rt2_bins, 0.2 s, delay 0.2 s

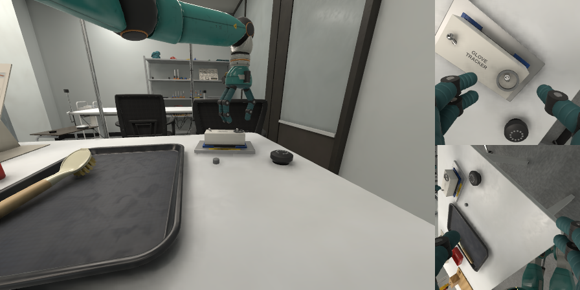R 436 -257 960, 23 60 -77, -27 -72 -64, 109, tips 0 -64 145, 12 63 146, -12 62 147. L 685 173 859, 0 0 -100, 81 -58 0, 68, tips 0 43 145, 12 -42 147, -12 -42 146. Base. Head 22 17. Camera 178 36 923, 88 36 -29, 38 -92 0

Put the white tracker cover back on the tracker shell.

0 128 128 128 128 128 128 33 128 128 128 128 128 128 128 128 128 128 128 128 128 128 128 90 128 135 130 128 120 129 128 120 130 128 128 128 128 128
